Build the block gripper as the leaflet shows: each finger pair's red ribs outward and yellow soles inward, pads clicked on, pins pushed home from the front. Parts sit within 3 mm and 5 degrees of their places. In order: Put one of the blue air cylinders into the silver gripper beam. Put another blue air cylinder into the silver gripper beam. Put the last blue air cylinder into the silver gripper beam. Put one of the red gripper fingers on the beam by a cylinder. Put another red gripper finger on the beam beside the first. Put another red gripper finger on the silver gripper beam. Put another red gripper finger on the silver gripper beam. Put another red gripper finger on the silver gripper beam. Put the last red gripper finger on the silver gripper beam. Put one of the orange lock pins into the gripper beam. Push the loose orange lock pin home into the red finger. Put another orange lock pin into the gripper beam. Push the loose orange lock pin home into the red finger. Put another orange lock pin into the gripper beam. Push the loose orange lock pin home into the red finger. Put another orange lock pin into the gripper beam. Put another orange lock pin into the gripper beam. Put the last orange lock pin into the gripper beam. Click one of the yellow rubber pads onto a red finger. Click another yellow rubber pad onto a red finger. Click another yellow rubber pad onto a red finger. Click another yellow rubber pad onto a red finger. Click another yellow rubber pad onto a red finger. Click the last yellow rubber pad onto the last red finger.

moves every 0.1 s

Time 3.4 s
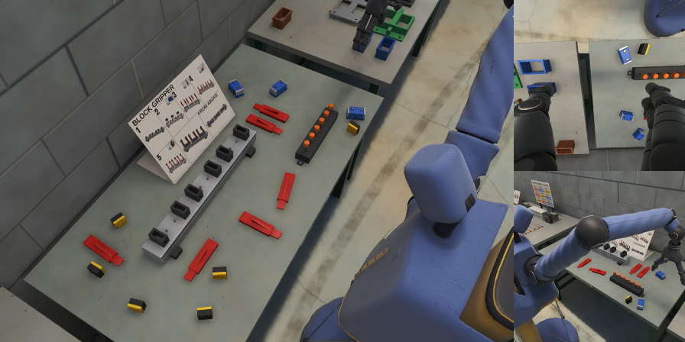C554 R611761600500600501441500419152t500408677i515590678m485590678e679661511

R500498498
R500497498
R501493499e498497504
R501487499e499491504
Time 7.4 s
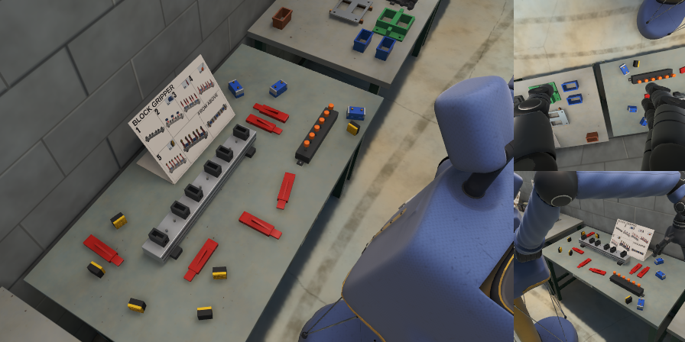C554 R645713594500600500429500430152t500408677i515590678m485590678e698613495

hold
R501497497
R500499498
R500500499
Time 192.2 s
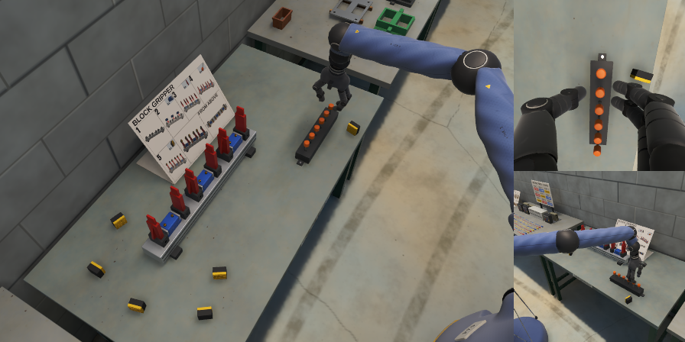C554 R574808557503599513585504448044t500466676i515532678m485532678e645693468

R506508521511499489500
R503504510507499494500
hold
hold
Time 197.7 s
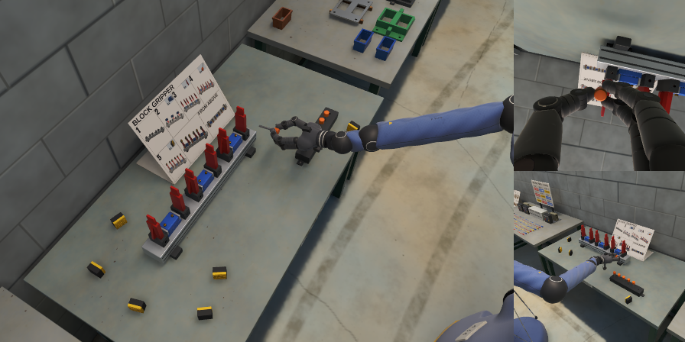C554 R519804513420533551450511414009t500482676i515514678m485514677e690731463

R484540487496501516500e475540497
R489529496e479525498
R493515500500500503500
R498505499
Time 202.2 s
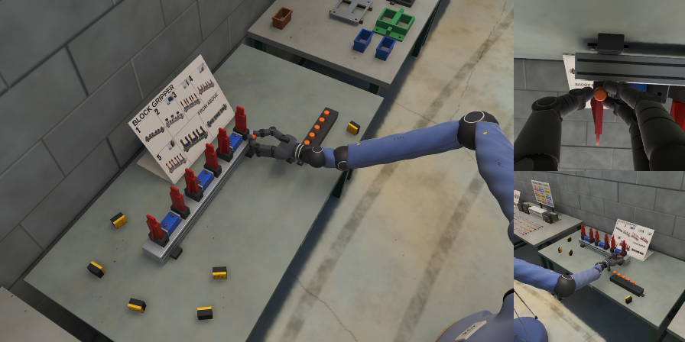C554 R499818518416519551448500415015t500479676i515516678m485516678e668747463

Rt500492500i500511500m500511500
hold
Rt500496500
Ri500503500
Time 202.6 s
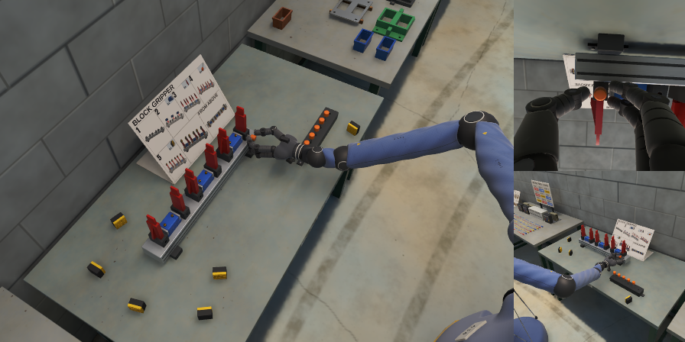C554 R499818518416519551448500415032t500472676i515526678m485526678e668747463

hold
R501498498
R506498495
R512498492
R513498489
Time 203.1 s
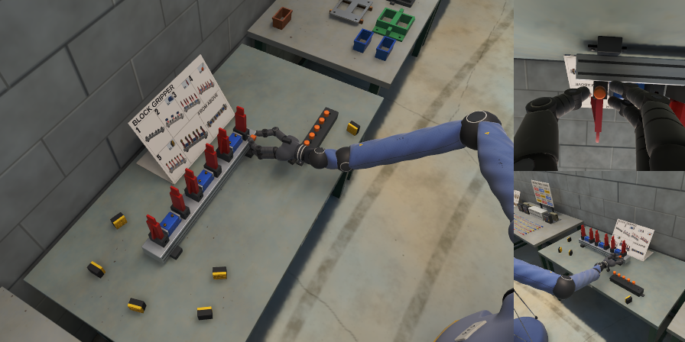C554 R502818516416519551448500415032t500472676i515527678m485526678e671747463

R509497486
R499498482
R490498480
R488499488e489503500
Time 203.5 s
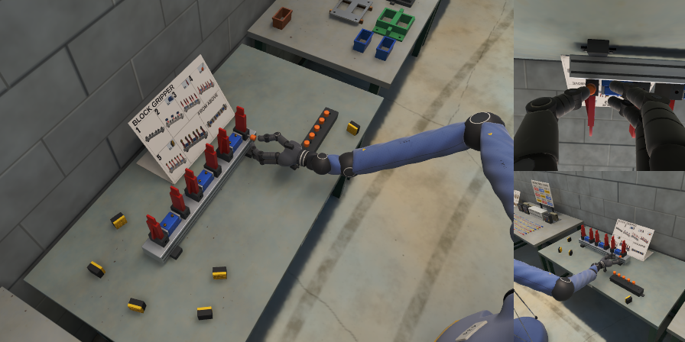C554 R502818509416519551448500415032t500472676i515527678m485526678e672748463

R489498498e488501501
R490498504e488500501
R490498505e489502500
R492497503
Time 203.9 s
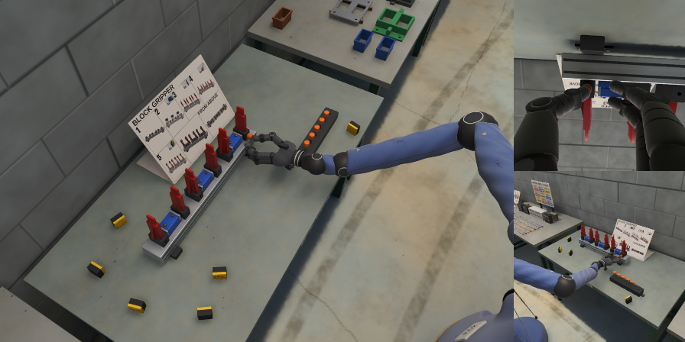C554 R498818511416519551448500415031t500473676i515527678m485526678e668748463

R494498501t500499501
R498498499
R502498497t500498502
R507498495
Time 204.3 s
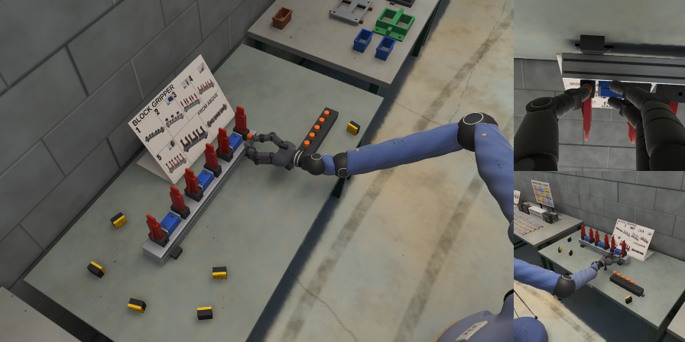C554 R498818510417519552447499415032t500472676i515527678m485526678e668748463

R511498492
R509497493
hold
Rt500501499
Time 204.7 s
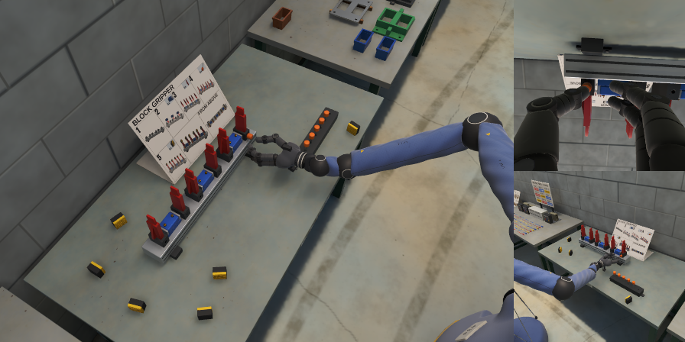C554 R501818508416519551448500415033t500471677i515527678m485526678e671748463

hold
hold
hold
R508490496500500499500t500495500i500504500m500504500
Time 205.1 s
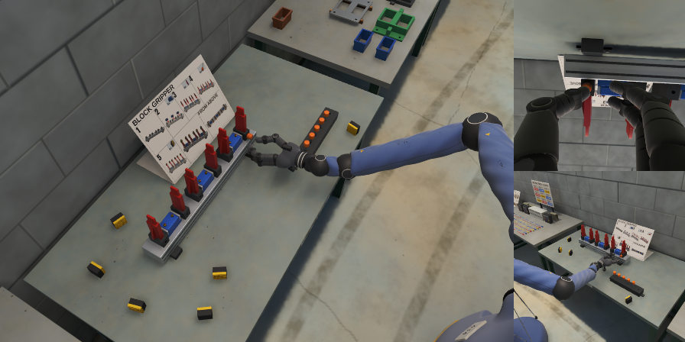C554 R501818508416519551448500415032t500472676i515527678m485526678e671748463

R515480495501500496500t500493500i500506500m500507500
R520467502505499489500i500506500m500506500e524468505
R522461511508498481500e523454507
R527468518509497475500e520450506
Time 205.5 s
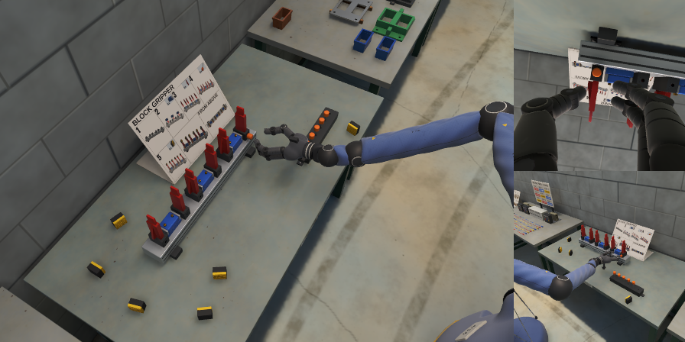C554 R509806510420529552450513415045t500466676i515533678m485533678e681735465

R530481521510495471500
R532490523510493469500
R532495523509492469500
R532495523507491469500
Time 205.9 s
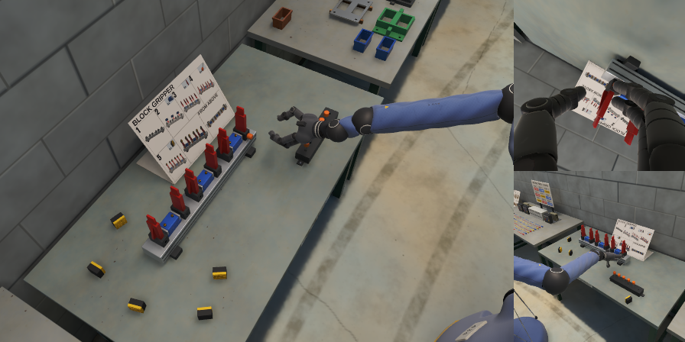C554 R523802519432553551471544415045t500465676i515533678m485533678e686718466

R531496523506490469500e487467504
R531496523505488469500
R531495523504487469500
R532495523503486469500
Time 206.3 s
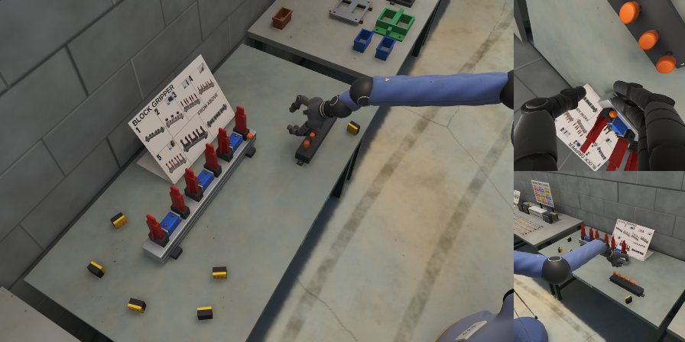C554 R538802529452575546509556418045t500465676i515533678m485533678e682705467

R531496523501485470500
R530496523499484471500e461476503
R530497523498483472500e457476502
R530496523497482472500e452480501
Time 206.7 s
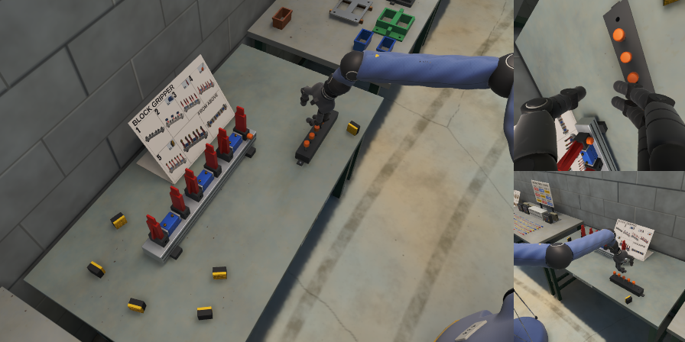C554 R552802540476590536551543426045t500465676i515533678m485533678e670695468

R531497523495482473500e447485500
R530503523493482475500e443489498
R528509521493482477500e441497497
R521514516494486482500
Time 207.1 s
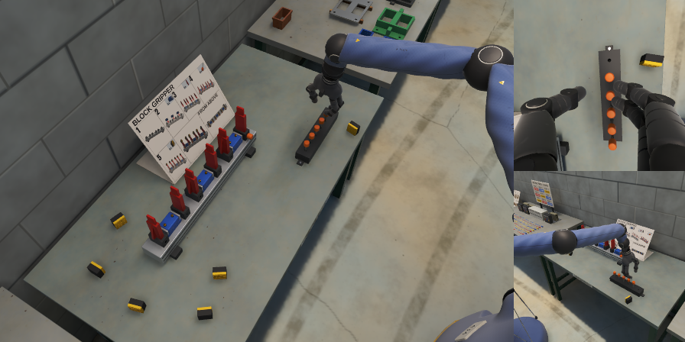C554 R566805549502597524581513443045t500465676i515533678m485533678e650689467

R513517509496491488500
R507511503
R502502500500499498500
hold
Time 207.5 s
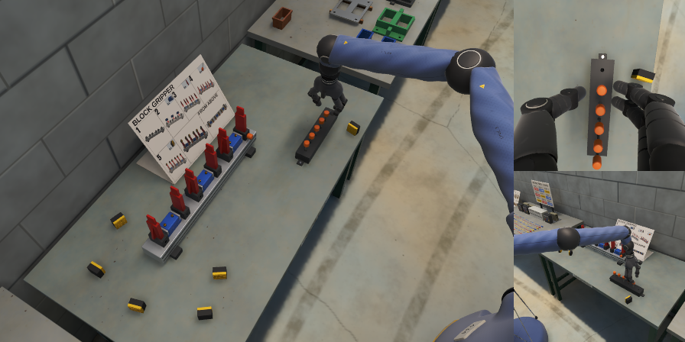C554 R570810552510597520586502449045t500465676i515533678m485533678e641692467

hold
hold
hold
hold
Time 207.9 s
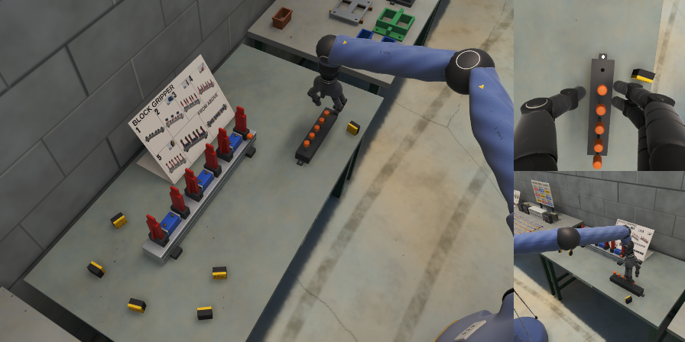C554 R570810552510597520586501449045t500465676i515533678m485533678e640692467

hold
R500504498t500504500i500495500m500496500
R500512498501500500500m500495500
R500517498t500504500i500495500
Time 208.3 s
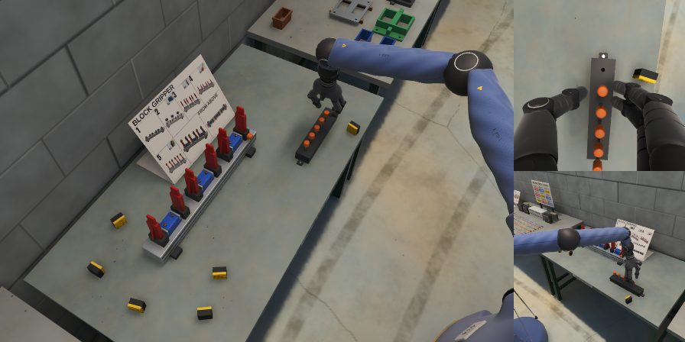C554 R570814552510597521586502449038t500469676i515529678m485530678e640693467

R500518498t500504500i500495500m500495500
R500513498t500504500i500495500m500495500
R500507498t500504500i500495500
R500502498t500504500i500495500m500495500
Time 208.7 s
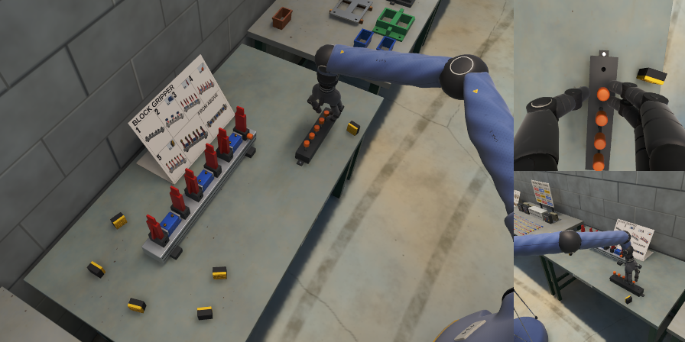C554 R570820552511597521586502449029t500473676i515524678m485525678e639697467

Rt500504500i500495500m500495500
Rt500504500i500495500
Rt500504500i500495500m500495500
Rt500504500i500494500m500495500
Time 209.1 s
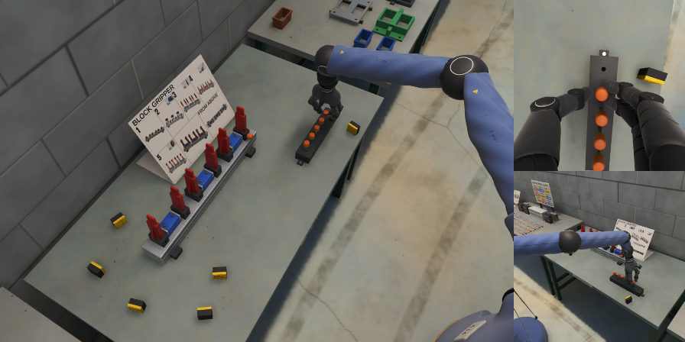C554 R570820552510597521586502449018t500478676i515518678m485519678e639697467

Rt500504500i500494500
Rt500504500i500494500m500495500
Rt500504500i500499499m500501500
R500497498t500502499i500497498m500498499
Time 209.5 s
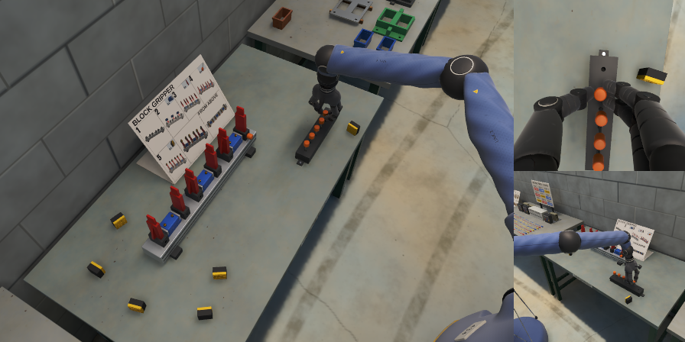C554 R570820552510597521586502449013t500481677i515515679m485517678e639697467

R500493499t500506497i500493497m500494497
R500488499t500510495i500489496m500490496
R500482498t500511496m500490497
R500477498m500491497
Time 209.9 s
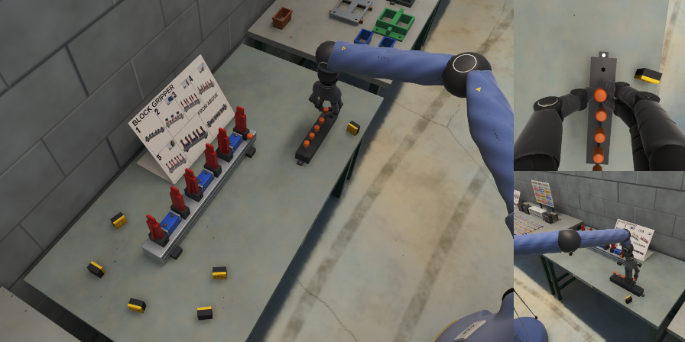C554 R570815552510597521586502449009t500482676i515513678m485515677e640695467

R501466499
R501456498t500510496
R498450496501501501500
R495452492502504503500e506478497
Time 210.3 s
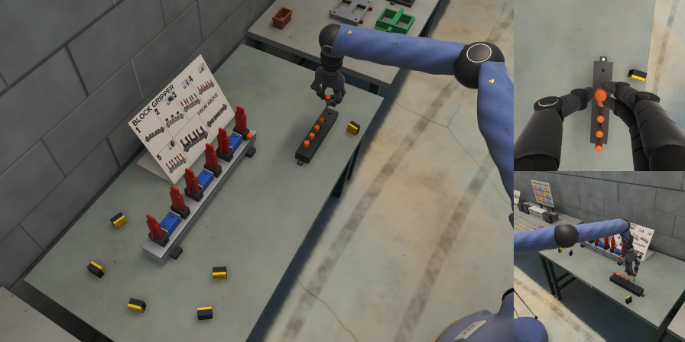C554 R569796552509597523585504448009t500482676i515513678m485515677e644686466

R486466483504510509500
R476481472506515516500
R471493466507518522500
R467498462506520525500
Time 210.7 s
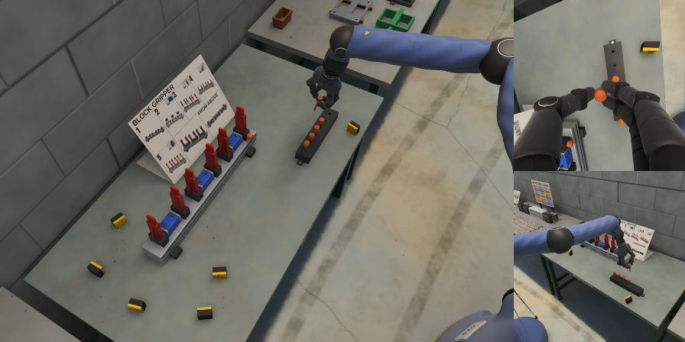C554 R558789540490594532566530432009t500482676i515513678m485515677e660683467

R466500461504520527500
R464499460503519528500e537523501
R465500460501518529500e533524500
R464500460499517530500e528527500
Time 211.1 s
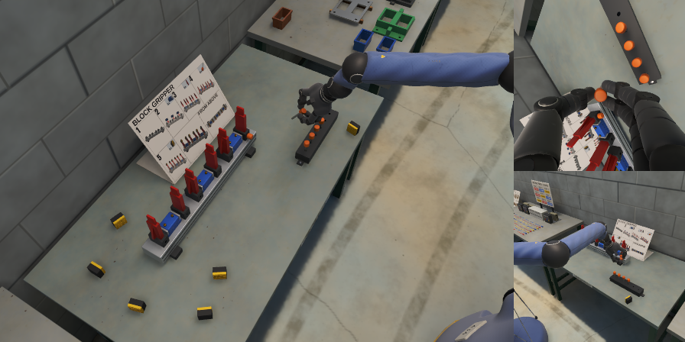C554 R541789524464583543526553419009t500482676i515513678m485515677e675691467

R465502460497516530500e524531500
R465501461496515531500e520531500
R465502461495514532500
R465503461493512532500
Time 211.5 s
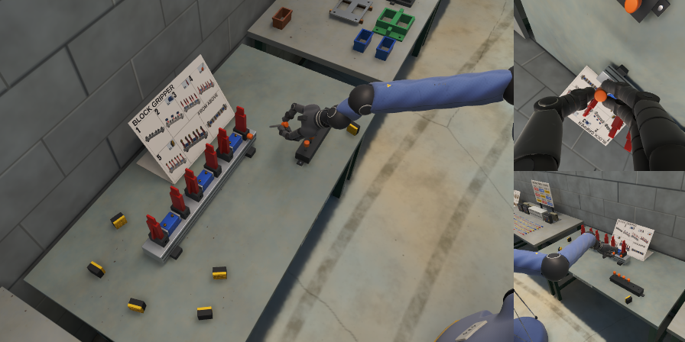C554 R525789508441564549483550415009t500482676i515513678m485515677e682703467

R465509461492510532500e508541499
R466517463491509531500e499543499
R469526466491507529500e494546499
R472533469492505527500e488553497
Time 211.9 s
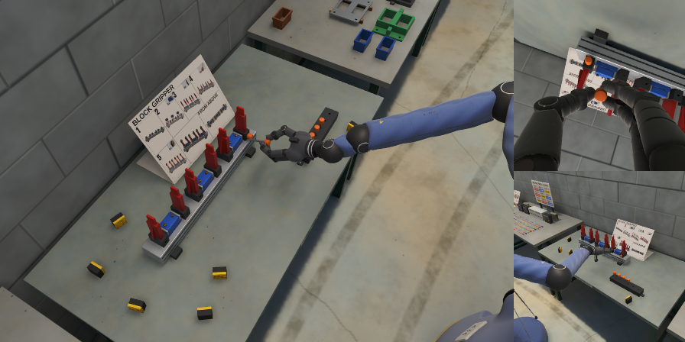C554 R510797493425542551455524414009t500482676i515513678m485515678e681720467

R475538472492503525500e480554496
R477543475493502523500e474556494
R480542481495501519500e474553492
R486532491498501511500e480537493
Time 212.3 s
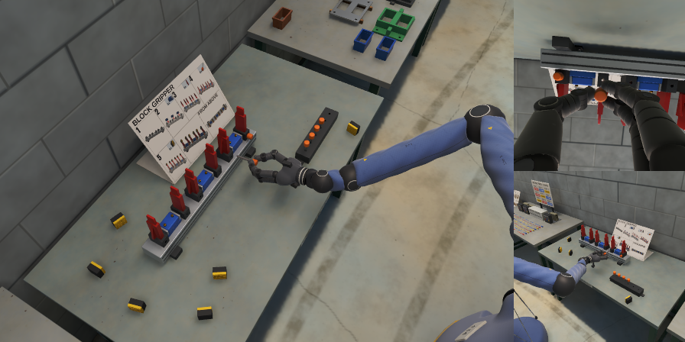C554 R500814484417525550448501414009t500482676i515513678m485515678e671741465

R492519499e486519496
R497509500
hold
hold
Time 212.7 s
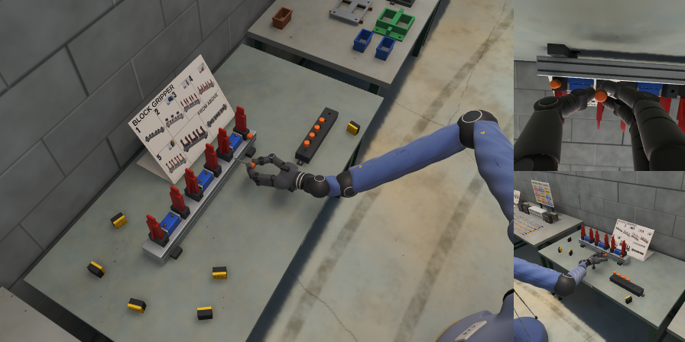C554 R498818485417523551448501414009t500482676i515513678m485515678e667746464

hold
hold
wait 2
R498499499500501501500
R496499499501502502500
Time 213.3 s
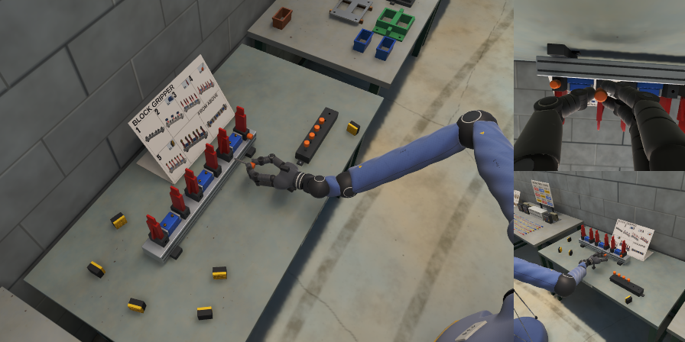C554 R498818485417522551448500415009t500482676i515513678m485515677e666747464

R494500500502502503500
R494500500502502503500
R494500500502502502500
R494498501
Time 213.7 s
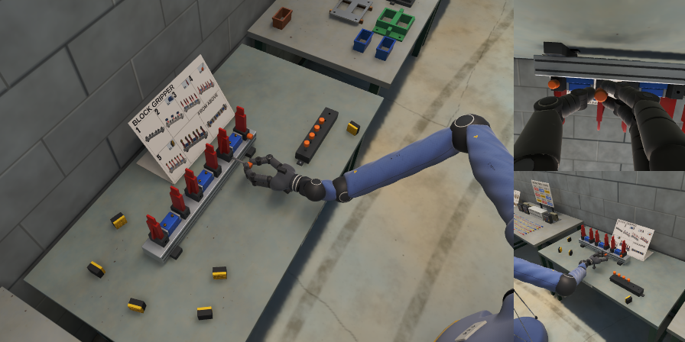C554 R495819486418518554445501416009t500482676i515513678m485515677e662750463

R495498502
R496498501i500493497
R497498500
hold
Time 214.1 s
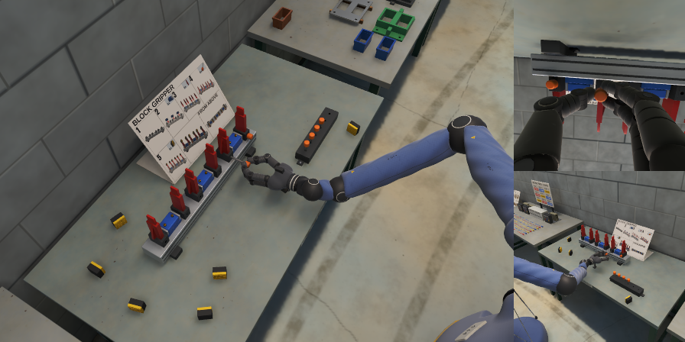C554 R494819487418518554445501417009t500482676i515513678m485515677e661751463

hold
hold
hold
R496498501
R490498504
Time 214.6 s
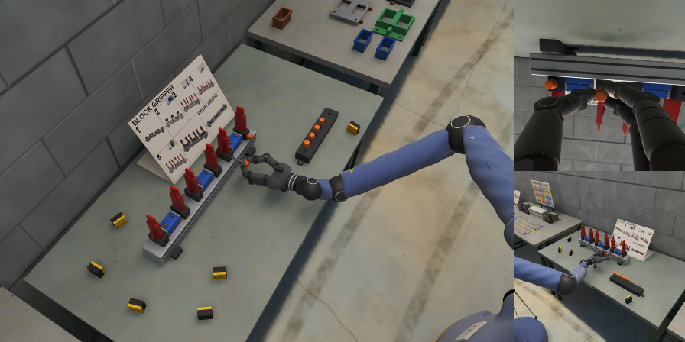C554 R492818487418518554445501417009t500482676i515513678m485515678e660751463

R484498507e486499500
R481498510e483499500
R484498509e487502499
R489499505e490502499
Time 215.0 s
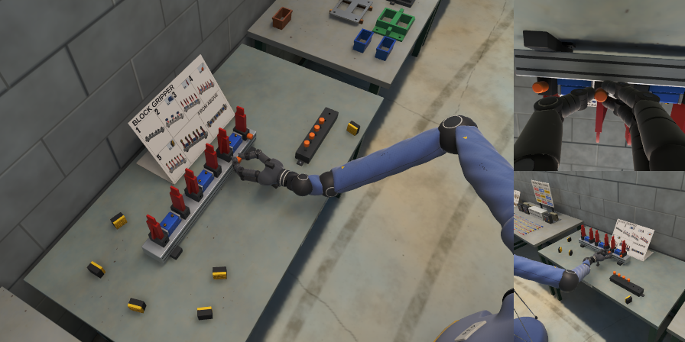C554 R485818492418518554445501416009t500482676i515513678m485515677e654751463

R495498502
hold
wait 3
Rt500505498i500496499m500495498
Rt500499500i500499500m500499500
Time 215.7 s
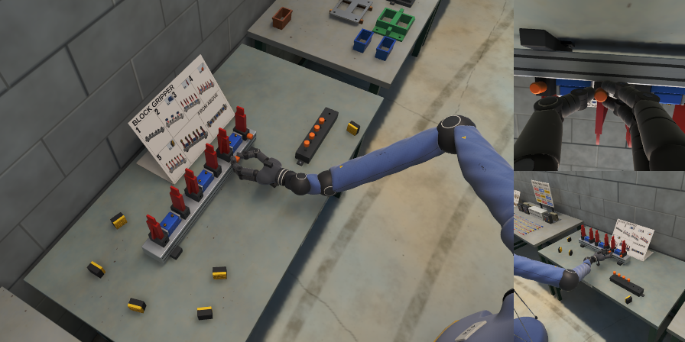C554 R484818492418518554445501417010t500482676i515513678m485516678e653751463

Rt500498500i500502500m500502500
Rt500497500i500503500m500503500
Rt500497500i500504500m500504500
Rt500492500i500512500m500509500
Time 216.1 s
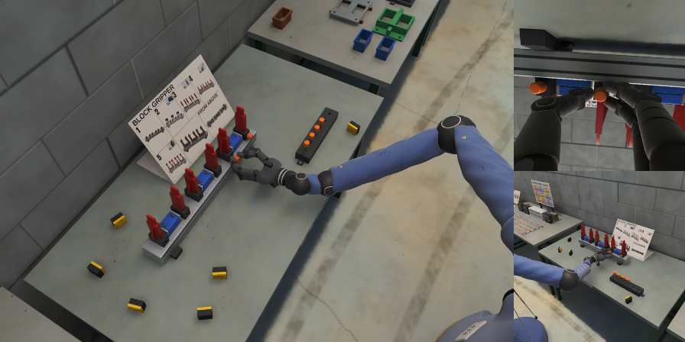C554 R484818492418518554445501417017t500478676i515516678m485519678e653751463

Rt500494500i500513500
Ri500513500
R500498498t500498501i500510500
hold
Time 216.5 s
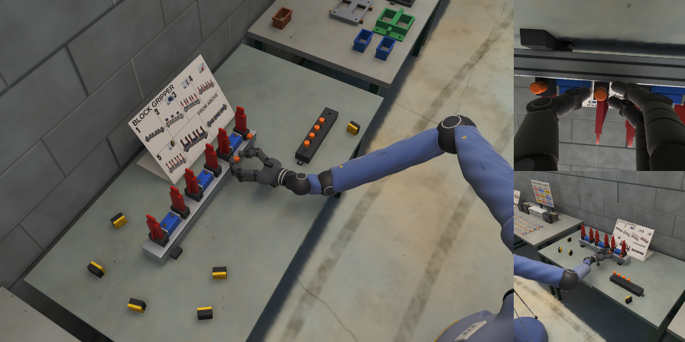C554 R484818492418518554445501417033t500472676i515530678m485526678e653751463

R501498498i500501500
R506498496i500497500
R512498492i500495501
R513498488
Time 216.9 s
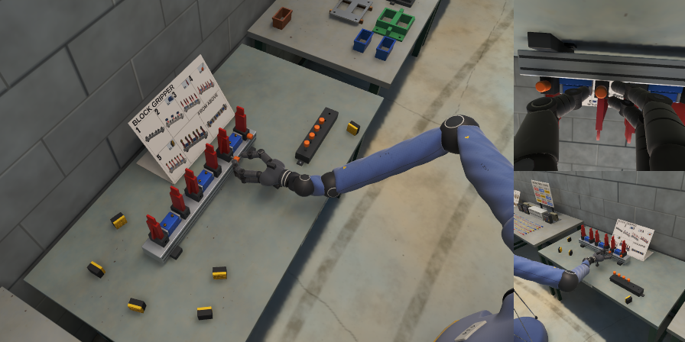C554 R488818490418518554445501417033t500472677i515528678m485526678e655751463

R509498485
R499498481i500499500e497503499
R491498480500500500500e489502499
R488498488
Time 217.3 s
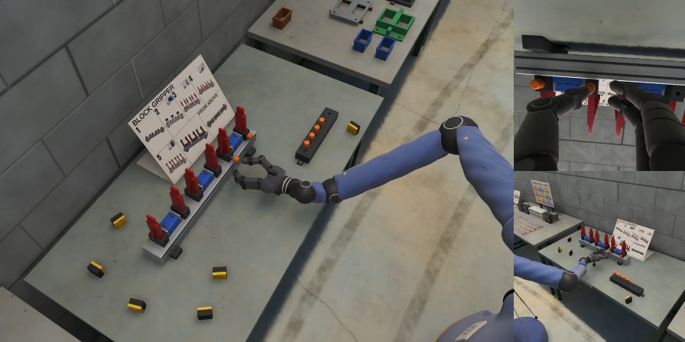C554 R486818483418518554445501416032t500472677i515527678m485526678e655752463

R489498498
R490498504
R490498505
R492498502
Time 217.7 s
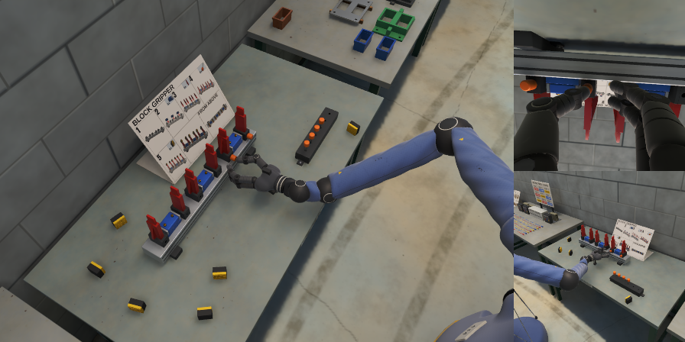C554 R483818485418518555445501417032t500472676i515527678m485526678e651752462

R496498500
R499499499
R503499497
R508498494
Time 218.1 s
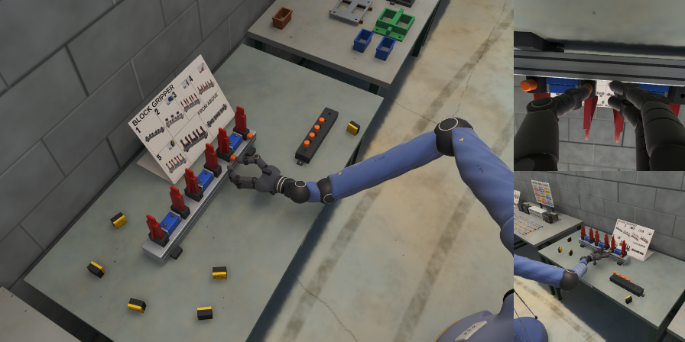C554 R483818484418518555445501417032t500472677i515527678m485526678e651753462

R512498492
R509498493
Re501498501
hold
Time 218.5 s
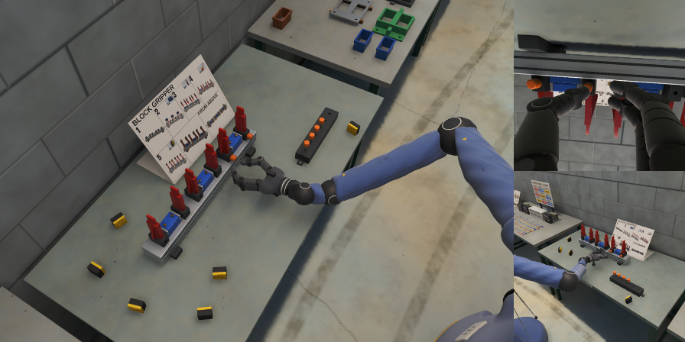C554 R486818482418518554445501417032t500472677i515527678m485526678e654752462

hold
hold
hold
R508489496500500499500t500496500i500504500m500504501
R516479495501500496500t500494500i500506500m500507501
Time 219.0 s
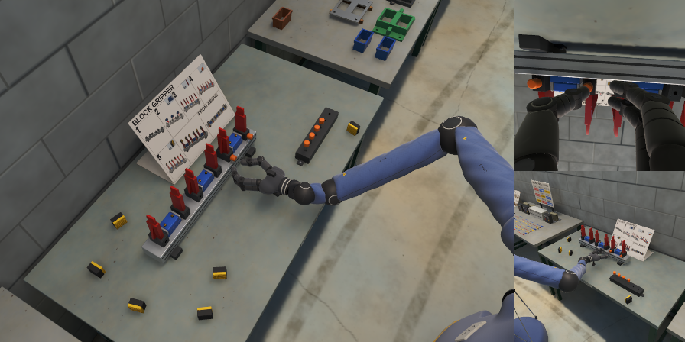C554 R487817482418519554445501417033t500471677i515527678m485527678e655751463

R522467505504499489500m500506500
R525462516507498481500e532451511
R529469524509497475500e529446510
R532481527509496472500e525451507
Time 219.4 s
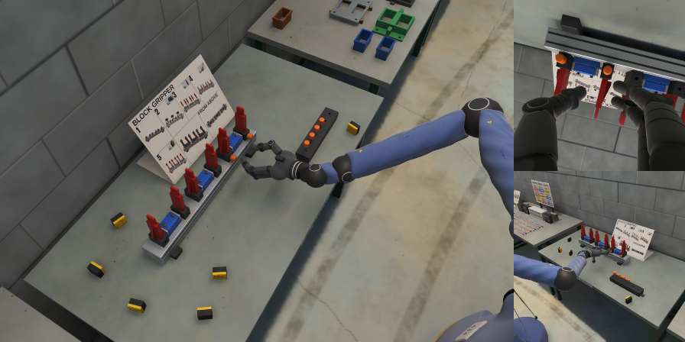C554 R499804488423533555450523417044t500466677i515533679m485533678e668733467

R534490529508494470500e519458504
R536494530507493469500e510460502
R537496531507491468500e504462502
R536496531506490468500e497465502
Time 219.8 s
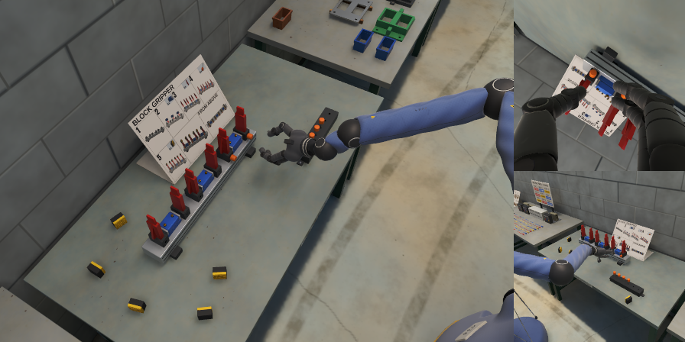C554 R514802501437557553475550417044t500466677i515533679m485533678e675716468

R536496532504489468500e491467501
R536496531503488468500e486470501
R537495532502486469500e484472501
R536496531500485470500e481473500
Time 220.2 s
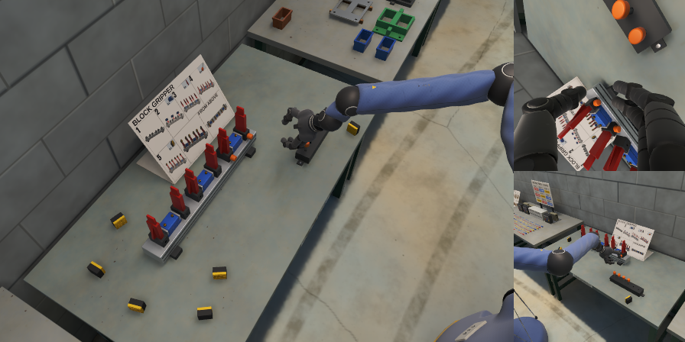C554 R531802515458578547517557420045t500466677i515533678m485533678e673703468

R535496531499484471500e476475500
R535496531498483471500
R535497531496482472500
R534497531494482473500
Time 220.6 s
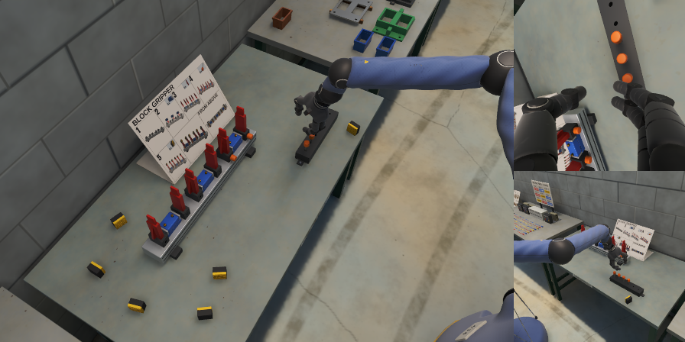C554 R548802528482592536558539429045t500466677i515533678m485533678e663693468

R534502531493482474500
R533507530492481476500
R526514522493485481500e453502497
R517518514495490487500e461507497
